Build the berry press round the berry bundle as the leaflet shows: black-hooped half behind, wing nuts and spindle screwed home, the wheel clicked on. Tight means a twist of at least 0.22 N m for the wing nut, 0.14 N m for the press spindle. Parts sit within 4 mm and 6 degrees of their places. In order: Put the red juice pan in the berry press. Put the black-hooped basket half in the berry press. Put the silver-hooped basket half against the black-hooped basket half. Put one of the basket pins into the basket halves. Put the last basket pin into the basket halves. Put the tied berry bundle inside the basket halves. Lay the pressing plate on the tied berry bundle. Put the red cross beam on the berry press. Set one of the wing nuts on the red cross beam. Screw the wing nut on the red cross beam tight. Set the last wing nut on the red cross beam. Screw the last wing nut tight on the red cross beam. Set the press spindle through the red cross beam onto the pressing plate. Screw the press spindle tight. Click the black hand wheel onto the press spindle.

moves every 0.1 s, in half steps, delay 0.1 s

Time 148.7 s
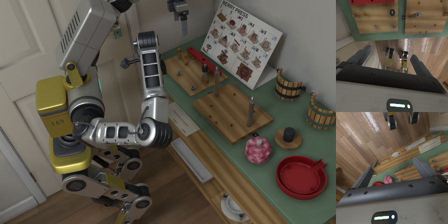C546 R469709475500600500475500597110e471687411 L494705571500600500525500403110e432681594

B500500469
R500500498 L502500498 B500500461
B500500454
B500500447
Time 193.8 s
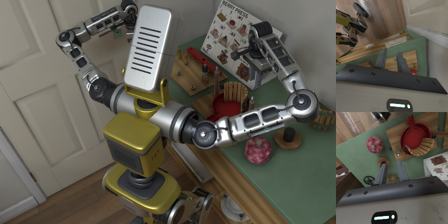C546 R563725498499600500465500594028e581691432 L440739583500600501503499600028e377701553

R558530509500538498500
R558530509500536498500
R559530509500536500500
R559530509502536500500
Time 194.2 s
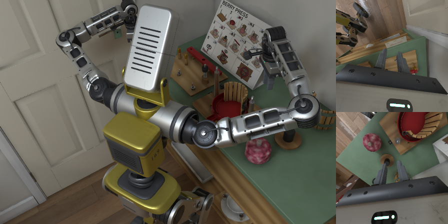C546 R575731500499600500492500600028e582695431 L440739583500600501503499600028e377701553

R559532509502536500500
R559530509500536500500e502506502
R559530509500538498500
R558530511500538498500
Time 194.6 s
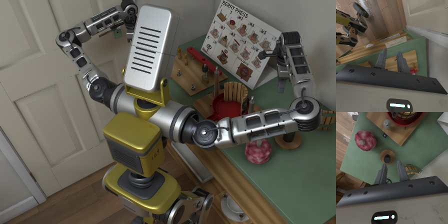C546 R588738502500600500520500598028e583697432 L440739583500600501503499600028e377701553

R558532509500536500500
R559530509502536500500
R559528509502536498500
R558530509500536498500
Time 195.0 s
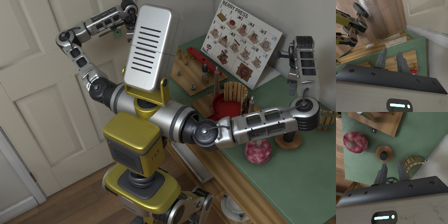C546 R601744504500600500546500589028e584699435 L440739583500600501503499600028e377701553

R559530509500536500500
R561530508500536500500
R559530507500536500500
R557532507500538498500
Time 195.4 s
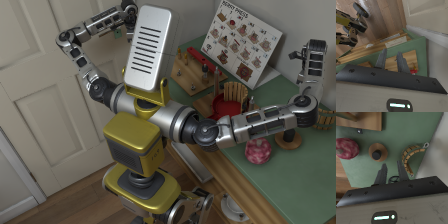C546 R614751505499600500568501573028e584702441 L440739583500600501503499600028e377701553

R559532509502538498500
R558532509502536498500
R551536509500530500500
R543538507500524500500
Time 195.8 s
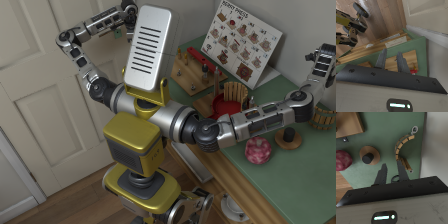C546 R626758507499600500585500553028e583705450 L440739583500600501503499600028e377701553

R526534504502516498500
R511524502
R502512500
R500506502500500500500
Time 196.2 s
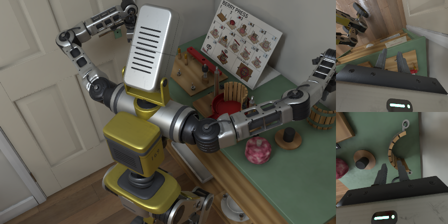C546 R629764508500600501589499546028e583708452 L440739583500600501503499600028e377701553

hold
hold
hold
R496510501
R494522501
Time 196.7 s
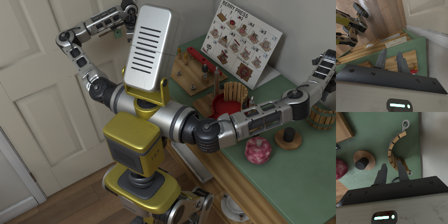C546 R629764508500600501589500546028e583709452 L440739583500600501503499600028e377701553

R492540502
R492550502
R494548501
R498540500500498500500
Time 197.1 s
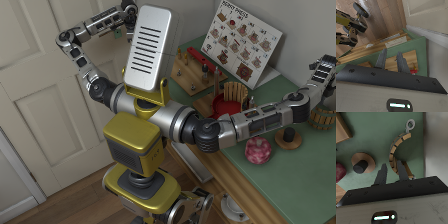C546 R627773508500600500589500546028e584712452 L440739583500600501503499600028e377701553

R498530500
R498520500
R500508502
hold
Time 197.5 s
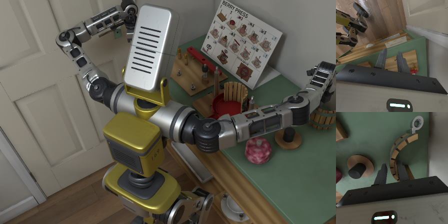C546 R627779508500600500588500547028e584714452 L440739583500600501503499600028e377701553

R500500500
R500500498500500500472
R500500500
hold
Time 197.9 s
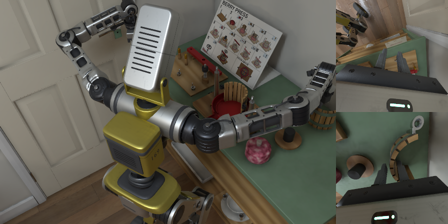C546 R627779508500600500588500547010e584714452 L440739583500600501503499600028e377701553

hold
hold
hold
R500486500
R500470500
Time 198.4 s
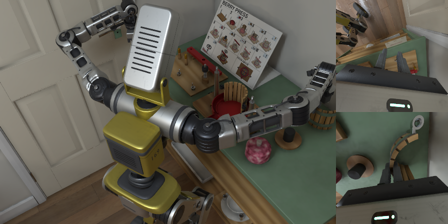C546 R627778509500600500588500547008e584714452 L440739583500600501503499600028e377701553

R500452500
R500444500
R500454500
R500470500
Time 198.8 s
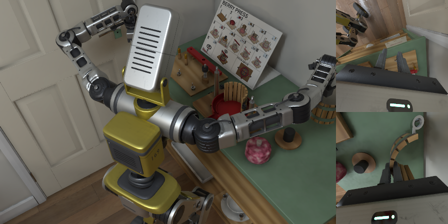C546 R627768509500600500588500547008e583710451 L440739583500600501503499600028e377701553

R500486500
hold
hold
R487492499
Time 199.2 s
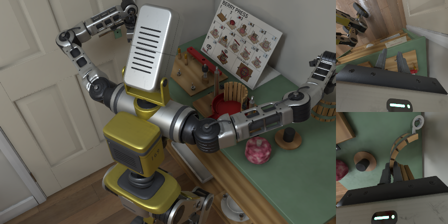C546 R627766509500600500588500547008e583709451 L440739583500600501503499600028e377701553

R471480498
R447462500
R427450502
R415442503e500468465
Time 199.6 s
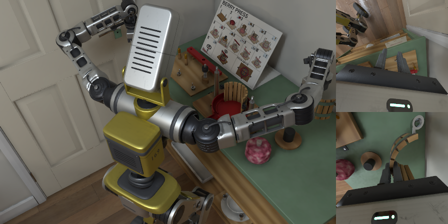C546 R616759509501600500588499547008e584705444 L440739583500600501503499600028e377701553

R410440500500498502500e497466470
R409438498
R409438498
R410440502
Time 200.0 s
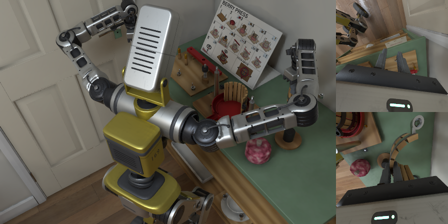C546 R597746509500600501588499548008e583699438 L440739583500600501503499600028e377701553

R408440503500498500500
R408440503
R408440503
R407444505
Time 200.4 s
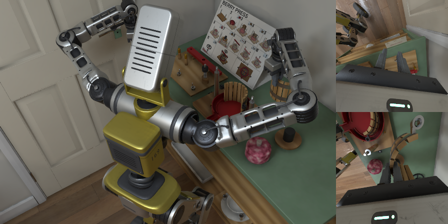C546 R578734509501600501587499549008e582693439 L440739583500600501503499600028e377701553

R405450505498498500500e483460522
R399462509
R396474512
R394488514500498502500
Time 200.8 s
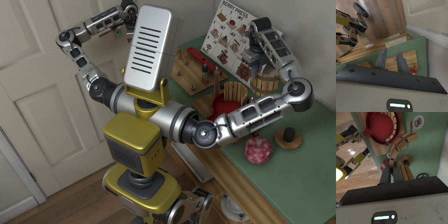C546 R556726511501600500587499549008e578686445 L440739583500600501503499600028e377701553

R395496516
R395500516e472472547
R397506517500498500500e466470549
R410528521
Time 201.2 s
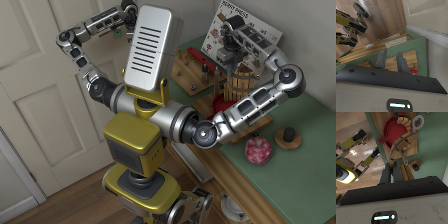C546 R534726515501600500586500551008e572680455 L440739583500600501503499600028e377701553

R434554523500498500500
R474580522
R509596521500498502500
R527602518
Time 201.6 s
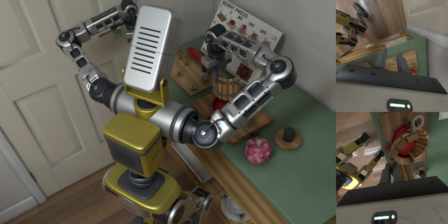C546 R526742519500600500586500552008e571685463 L440739583500600501503499600028e377701553

R531600518500498500500e515542513
R524588515e511534512
R517572512e507530513
R510550506
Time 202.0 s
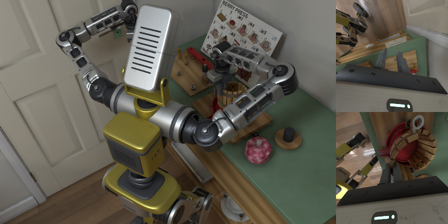C546 R531761523500600499585500553008e574693466 L440739583500600501503499600028e377701553

R505528503
R500512502
hold
hold
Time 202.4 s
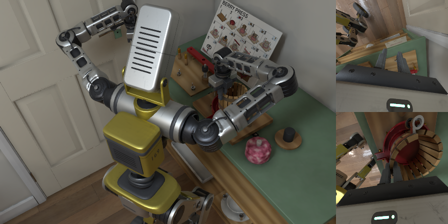C546 R532765523500600500585500552008e574695467 L440739583500600501503499600028e377701553

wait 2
R498508502502498500500
R495516503
R494522501500498500500
R498522500
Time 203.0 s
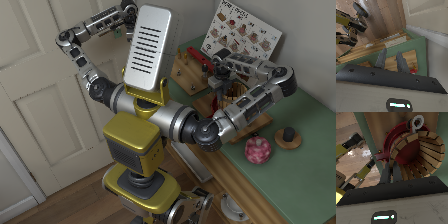C546 R531768523500600500585500553008e574696468 L440739583500600501503499600028e377701553

R502520500
R504516499
R502510500
hold
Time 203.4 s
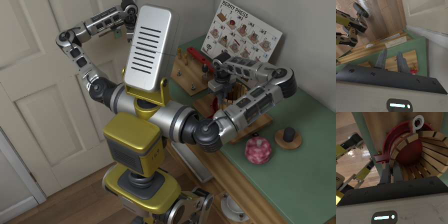C546 R531771523500600500584500554008e574698468 L440739583500600501503499600028e377701553

hold
R502504500500500498520
hold
hold
hold
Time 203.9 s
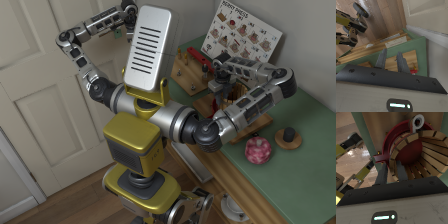C546 R532772523500600500584500554028e574698469 L440739583500600501503499600028e377701553

hold
hold
R500486500
R502470502
R510444498504502499500
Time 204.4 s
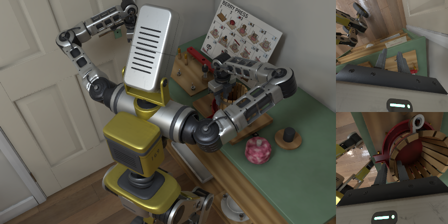C546 R532770523501600500584499554028e574697468 L440739583500600501503499600028e377701553

R521426495505506497500
R541422493511514493500
R561426490517520492500e514468435
R573432487521522491500e516474425
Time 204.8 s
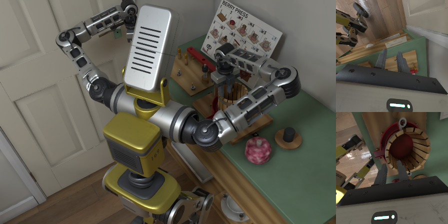C546 R538755522504600506588493547028e576690457 L440739583500600501503499600028e377701553

R577434486521522491500
R577436486521522491500
R573436487519520492500
R563444490517518492500
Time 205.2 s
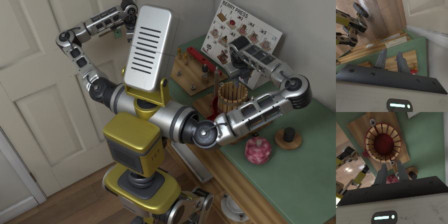C546 R555741519513597521594482530028e579688442 L440739583500600501503499600028e377701553

R552454492515516494500
R536468494511510495500
R521482495506506499500
R510492498
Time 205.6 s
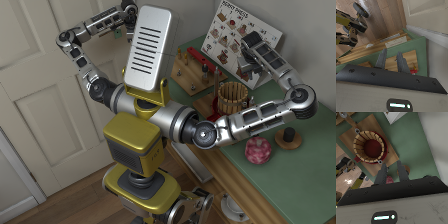C546 R564732517518594528595476519028e580689435 L440739583500600501503499600028e377701553

hold
hold
hold
B500500496
B500500485
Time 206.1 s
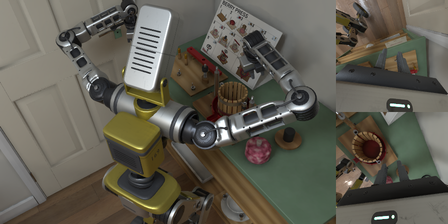C546 R565731517518594529595476518028e580689434 L440739583500600501503499600028e377701554

B500500469
R502500500 L502500500 B500500454
R503500497 L504500499 B500500442
B500500434
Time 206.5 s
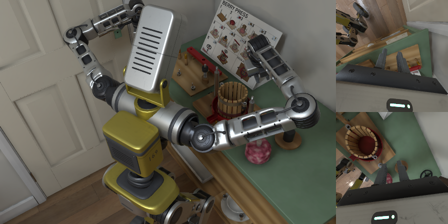C546 R571731506521594526597476508028e577689419 L454739585500600501513499599028e391701563

B500500430
B500500430
L500500500 B500500435
B500500443
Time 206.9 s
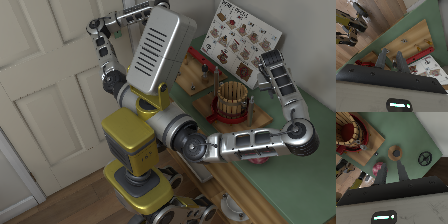C546 R580731481526594522596476488028e567689395 L482739582500600500533499594028e415701575

B500500454
B500500468
R498500502 L498500502 B500500484
R499500504500500498500 L497500503
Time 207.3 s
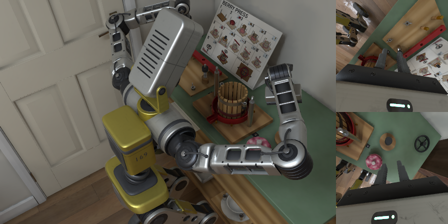C546 R582731465529594518594476476028e561689384 L498739578500600501545499589028e428701578

hold
hold
hold
L501508512500498500504
